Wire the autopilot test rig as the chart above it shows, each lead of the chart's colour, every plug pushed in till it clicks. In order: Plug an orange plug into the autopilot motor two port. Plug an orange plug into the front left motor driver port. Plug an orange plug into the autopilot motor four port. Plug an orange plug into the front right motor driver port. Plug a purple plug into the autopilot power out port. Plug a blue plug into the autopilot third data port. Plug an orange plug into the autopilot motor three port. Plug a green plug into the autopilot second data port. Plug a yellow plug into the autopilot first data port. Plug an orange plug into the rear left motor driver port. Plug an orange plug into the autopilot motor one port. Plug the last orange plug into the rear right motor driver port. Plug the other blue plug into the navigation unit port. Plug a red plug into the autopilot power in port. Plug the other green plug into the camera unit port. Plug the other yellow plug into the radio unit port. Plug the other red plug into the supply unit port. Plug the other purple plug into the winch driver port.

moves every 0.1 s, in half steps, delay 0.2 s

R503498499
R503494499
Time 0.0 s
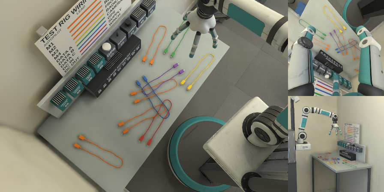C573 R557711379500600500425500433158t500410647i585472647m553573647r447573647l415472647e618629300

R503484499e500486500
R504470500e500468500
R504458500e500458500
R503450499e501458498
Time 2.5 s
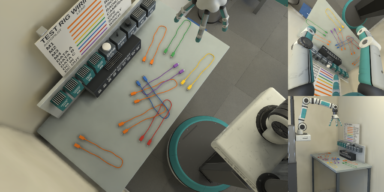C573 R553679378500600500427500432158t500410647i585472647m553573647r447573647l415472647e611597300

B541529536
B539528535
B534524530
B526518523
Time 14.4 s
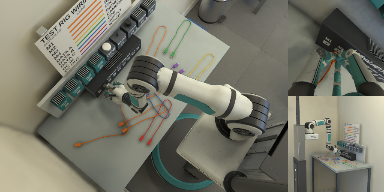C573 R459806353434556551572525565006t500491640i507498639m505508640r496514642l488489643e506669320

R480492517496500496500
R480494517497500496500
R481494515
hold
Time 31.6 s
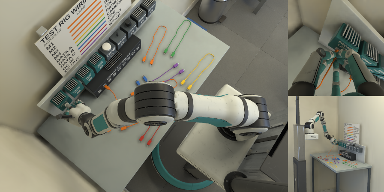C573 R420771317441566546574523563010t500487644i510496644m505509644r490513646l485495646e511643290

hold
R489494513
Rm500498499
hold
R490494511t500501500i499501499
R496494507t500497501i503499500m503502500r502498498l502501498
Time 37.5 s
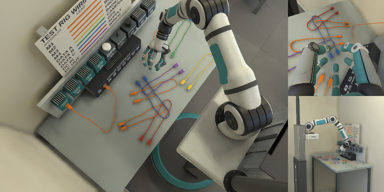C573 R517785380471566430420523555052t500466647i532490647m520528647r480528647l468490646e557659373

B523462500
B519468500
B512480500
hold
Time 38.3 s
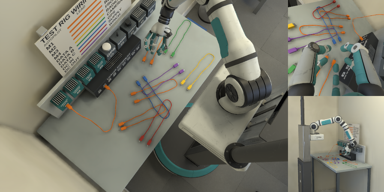C573 R520785400471565430420523555052t500466647i532490647m520528647r480528647l468490646e559659392

hold
hold
hold
hold
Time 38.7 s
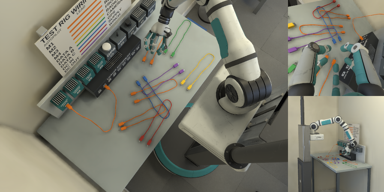C573 R520785401471565430420523555052t500466647i532490647m520528647r480528647l468490646e559659393

hold
R504508500501502503500
R511520501501504503500
R515534501501506503500
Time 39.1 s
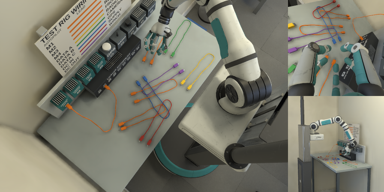C573 R520786401470565430420523555052t500466647i532490647m520528647r480528647l468490646e560660393

R514542503503506504500
R509542504502500501500
R502538505500494496500
R495530497500494496500
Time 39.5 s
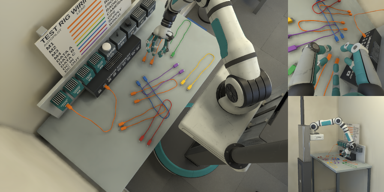C573 R522794402467565432421521558052t500466647i532490647m520528647r480528647l468490646e561666395

R494522490499496497500
R497510492
R500502496
hold
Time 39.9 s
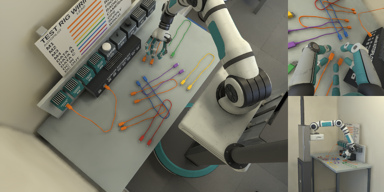C573 R521800401471565430420524555052t500466647i532490647m520528647r480528647l468490646e559672396

hold
R496506494
R490516488
R488524485
R489530486
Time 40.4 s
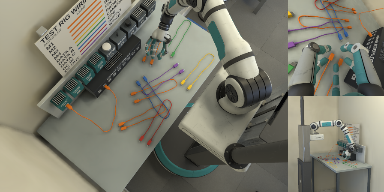C573 R521801401471565430420523555052t500466647i532490647m520528647r480528647l468490646e558673396

R493532487
R494528490
R496520494
R499514497t500503500i498501500m499498500r501498500l501500500
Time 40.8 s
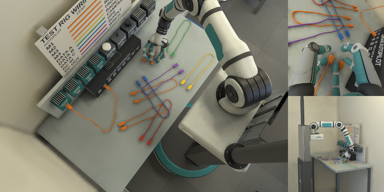C573 R518808398471565430420524555052t500466647i532490647m520528647r480528647l468490646e556679395

R501508498t500506500i494502500m497496500r503496500l505501500
R503506499t500509500i491503500m495493500r505493500l508503500
R501506498t500511499i489503499m494491500r506492500l510504500
R501506498t500506499i494502499m493491500r506491500l510504500
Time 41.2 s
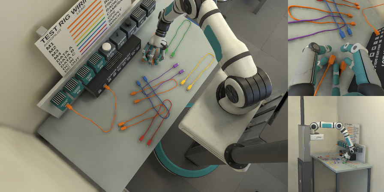C573 R518811398471565430420523555046t500469647i529491647m519526647r482525646l471490646e556681395

Rt500506500i494502500m497495500r502496500l504502500
R501502498t500502500i498501500r499499500l500501500
R501502498t500506497i492503496m495494495r504492495l507504495
Rt500511493i483505489m489486489r509484489l517508489
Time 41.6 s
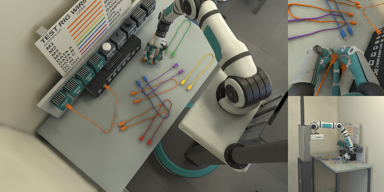C573 R518812398471565430420523555028t500478647i521493647m513517647r488519647l479491647e556683395

Rt500515491i478507486m486482486r512479486l522510486
Rt500513492i482506487m489484487r511479485l521511486
Rt500507496i489504493m493490492r507483489l515512489
R501496498t500501500i498501499m498497498r501490495l507510495
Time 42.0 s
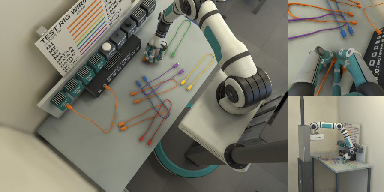C573 R518813398471565430420523555009t500488641i508497639m506508640r495515642l487489642e556683395

R501490498t500505497i492503495m494491494r505485491l513512491
R503482499t500506496i490504493m493490492r506483489l514512489
R504472496i490504493l514512490
R510464494499504502500t500509494i487505490m491488489r508481486l518514486
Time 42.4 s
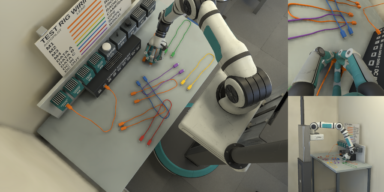C573 R518811398471565430420523555009t500488641i508497640m506508640r496515643l487489643e556681395

R520450488496508503500t500512492i484506487m489484486r510477482l522515482
R530438479494512504500i483506486m488484485
R544426471491518504500r510477482l522516482
R556416461489522504500t500511492
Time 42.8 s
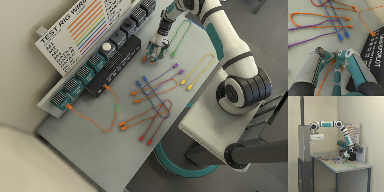C573 R521802396467564430422523558007t500489640i507498639m506508640r496514642l488489642e560670396

R562410453487524504500
R564410447487524504500
R564410447485524504500
R564408447485522504500
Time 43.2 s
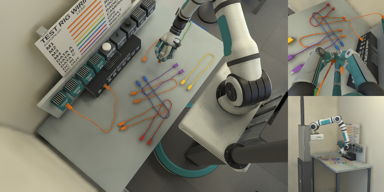C573 R532784387453557433432526569007t500490640i506498639m506508640r496514642l488489642e573650394

R566408448483520503500
R568410449481518502500
R565408450479518501500
R561408450479518501500
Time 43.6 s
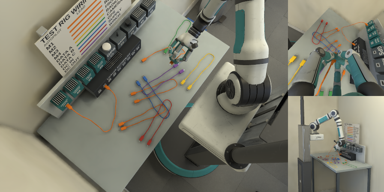C573 R546763376440549436445533577007t500490640i506498639m506508640r496514642l488489642e588633386

R546408449478522500500
R518416451478528500500
R462458470487532498500
R409506490498534495500
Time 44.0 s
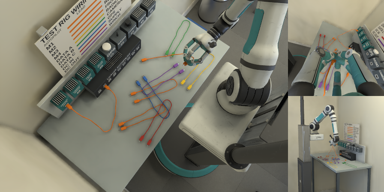C573 R557743365429539441458544579007t500490640i506498639m506508640r496514642l488489642e599619373

R387536506503534490500
R390550514504534487500
R397558513505532485500
R403564510504532484500
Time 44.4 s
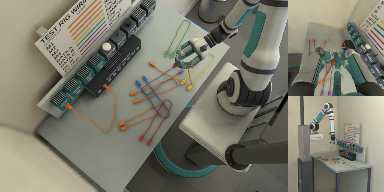C573 R538745364419542460482547586007t500490640i506498639m506508640r496514642l488489642e587619373

R407568507499532484500
R412570505499532484500
R418572503501532485500
R421572501501532485500
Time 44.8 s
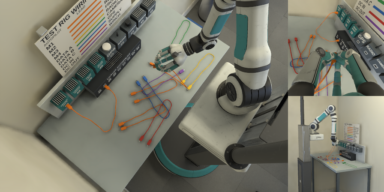C573 R516760367417553479509548587007t500490640i506498639m506508640r496514642l488489642e567626376

R425572498502532487500
R428572495504532488500
R434574494507532490500
R439574492511534492500
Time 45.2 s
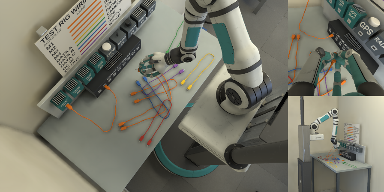C573 R499776368421561499534546582007t500490640i506498639m506508640r497514642l488489642e543637371

R445572488513534493500
R452566485516532495500
R461562485517532497500
R466556487519530498500
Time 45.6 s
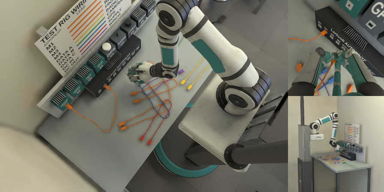C573 R486792367427565522556537574007t500490640i506498639m506508640r497514642l488489642e521652356

R471546490520526501500
R473534495517522502500
R473522504513516502500
R472510511506508501500
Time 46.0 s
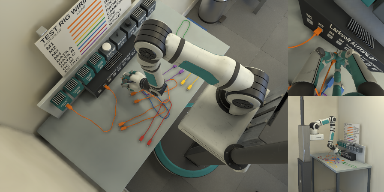C573 R479803365435561545571528565007t500490640i506498639m506508640r497514642l488489642e509665339

R485504508
R496500503502502501500
hold
hold
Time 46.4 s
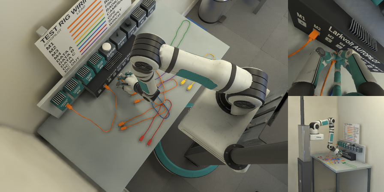C573 R475805367437559551574525562007t500490640i506498639m506508640r497514642l488489642e508667337

hold
hold
R504498502
hold
R504498502
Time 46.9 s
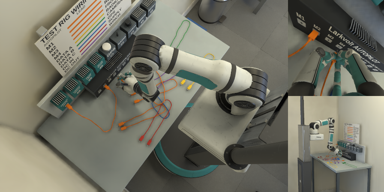C573 R475805367437558552574525562007t500490640i506498639m506508640r497514642l488489642e508667337

hold
hold
R500500504
R496500507502498501500
R495500506
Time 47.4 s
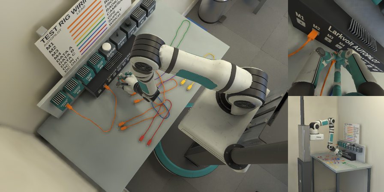C573 R474805368437558552574525562007t500490640i506498639m506508640r497514642l488489642e508667337

R495500506
R495498506
R494498508499500502500
R491498509
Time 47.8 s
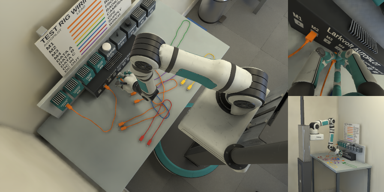C573 R473806369437558551574525563007t500490640i506498639m506508640r497514642l488489642e508668338

R491498509
hold
hold
hold
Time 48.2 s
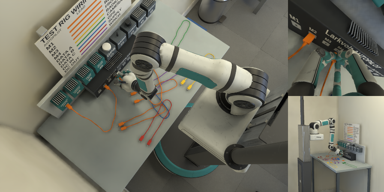C573 R471806370436558551574525563007t500490640i506498638m505508640r497514642l488489642e508668339

R487496512497500496500
R480494517495500493500
R478492518496500496500
R479494519
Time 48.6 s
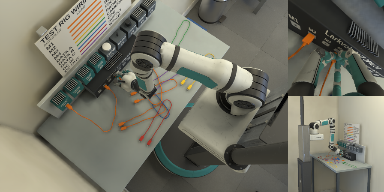C573 R471806371438561550574524563007t500490640i506498638m505508640r496514642l488489642e509666340

R481496515500500500500
hold
hold
hold
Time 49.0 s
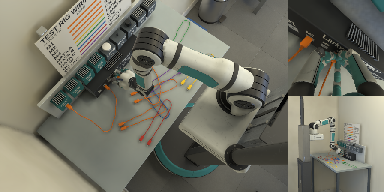C573 R469805372440563549575523562007t500490640i506498638m505508640r496514642l488489642e510664341

hold
R497498505t500506496i492503494m494491493r506488492l512508492
R503498499t500499500i499500500m500499500r500499500l501500500
R506498496i501500500m500501500r500501500l499500500
R508498497m500501500r499500500
R512498495t500501499i500501499m500501499r500500499l500500499
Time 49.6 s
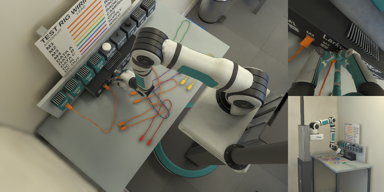C573 R469805371439562549574524562010t500487641i508497640m506509641r496516643l487488643e509664341

R515498492t500500499i500500499r500499499l499501499
R517498488t500496500i504499500m503503500r498502499l496500500
R520496488t500494503i508498504m504505503r496502502l495502502
R524492483t500489504i514496506m507509505r492506503l490502503
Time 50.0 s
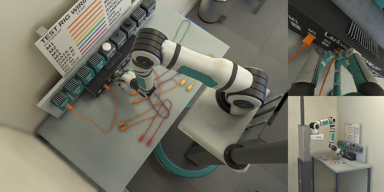C573 R472805370439562549574524562014t500486641i509497639m507511640r494517643l485488643e509664340

R530488479t500487504i516495506m509511505r490507503l488502503
R537482476500502500500t500489503i513496504m507510504r492506502
R544478475498504499500t500496502i506498502m503504502r496502501l497501501
R561472490498510499500t500496501i505498501m503504501r497503501l496500501
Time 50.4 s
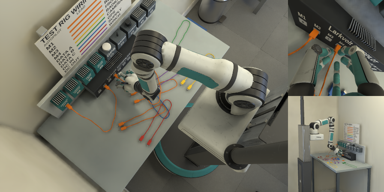C573 R478803365439563549575524562038t500473645i525492645m515521645r485523646l474490646e509662336

R575470511496516498500t500495501i506498501m504505501r496504501l495500501
R587478541496524498500t500495500
R590488565499532497500
R588494575499534497500m501501500r499501500
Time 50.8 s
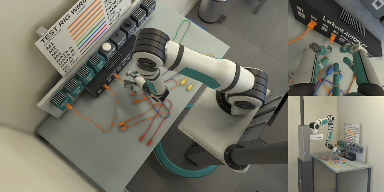C573 R494797368446564555582524552049t500467647i531490647m519526647r481526647l469490647e511657339

R580496576501532498500
R569500568501530498500
R552504557500526500500
R530510542500518500500
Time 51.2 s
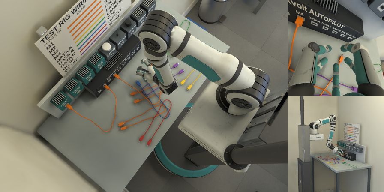C573 R511797384462566565592523531051t500466646i532490647m520527647r480527647l468490647e517656353

R514516530500510500500
R506512514
hold
hold
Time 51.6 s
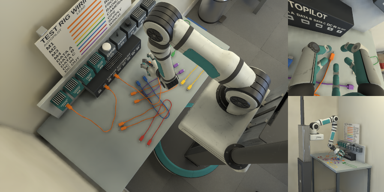C573 R515800391468566568595523522051t500466646i532490647m520527647r480527647l468490647e519659358

R501506507500496500500
R501516516500490500500
R504526522500488500500
R505530521500488500500
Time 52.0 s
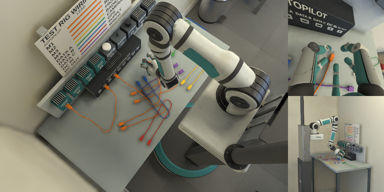C573 R515802392466566567594523525051t500466646i532490647m520527647r480527647l468490647e521661361

R504530515500490500500
R502528510499492502500
R502522505
R503514504t500501500i498501500m499498500r501498500l502500500
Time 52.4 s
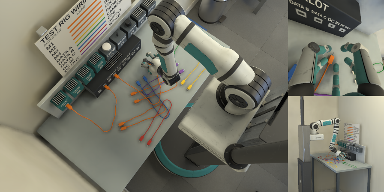C573 R515809396461566564592523532051t500466646i532490647m520527647r480527647l468490647e524668369

R503508499t500505500i495502500m497495500r503495500l506501500
R503506499t500508500i491503500m495493500r505493500l508503500
R502506501t500511500i489503500m493491500r506492500l510504500
R502506501t500509500r502496500l504502500
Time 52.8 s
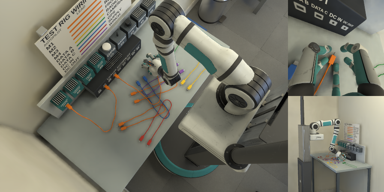C573 R515811396460566564592523533042t500470647i529491647m518524647r484523647l473490647e524671370

Rt500506497i490503495m493491495r505492495l509504495
R503502499t500512493i481506488m488484488r511483488l519508488
R502502501t500518488i473509480m483477480r516475480l528511480
R502502501t500517489i477508482m486480482r514475481l526512480
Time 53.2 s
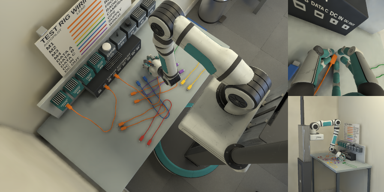C573 R515812396460566564592523533020t500481644i515495643m509513643r491518644l482491644e524672370

Ri485506489m489485487l521514483
Ri488505491
Rt500509494
R503494499m488486487
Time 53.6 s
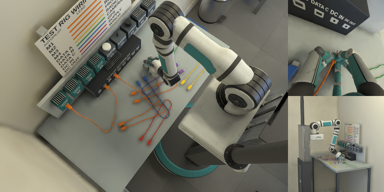C573 R515813396460566564592523533008t500488640i505498636m507508639r497514641l488489641e524672370

R503488499
R501482498
R497474496
R493466492500498500500
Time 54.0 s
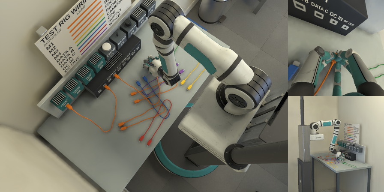C573 R515811396460566564592523533008t500488640i505498636m507508639r497514641l488489641e524670370

R481460479501496498500
R467456463503494499500
R450456444504492502500
R437458430504490502500
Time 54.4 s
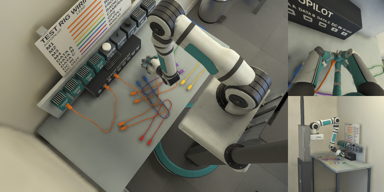C573 R511802392459565563591523536008t500488640i505498636m507508639r497514641l488489641e521661362

R428460421503488499500
R424460419503488499500
R422460418504490502500
R422460418502490501500
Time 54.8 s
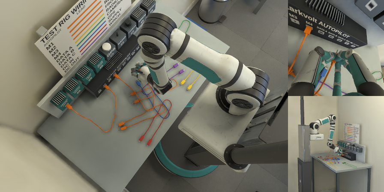C573 R494794375453564561587522544008t500488640i505498636m507508639r497514641l488489641e513652340

R424460419501488503500
R424458419500488504500
R424460419500488504500
R421460420499488506500
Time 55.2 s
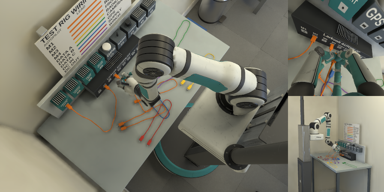C573 R477785356447562558583523551008t500488640i505498636m507508639r497514641l488489641e513644320

R419462421499488506500
R420464424502488505500
R420466428503490504500
R420470435502492501500
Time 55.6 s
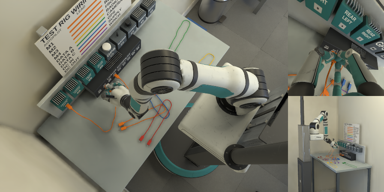C573 R458777339440560553577525558008t500488640i505498636m507508639r497514641l488489641e516640307

R424476460502494501500
R433482486
R450490506
R469494513500498500500
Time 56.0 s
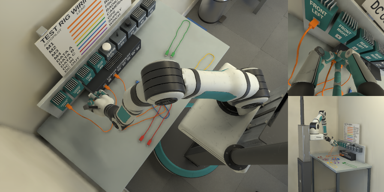C573 R441772329438558552575525562008t500488640i505498636m507508639r497514641l488489641e516640303

R486496511
hold
hold
hold
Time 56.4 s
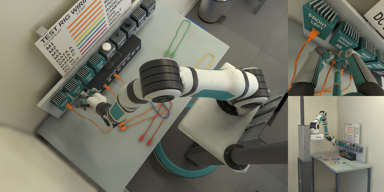C573 R436772331437558552574525562008t500488640i505498636m507508639r497514641l488489641e515641304

hold
hold
R497498505496502498500
R491496509496504496500
R491496509
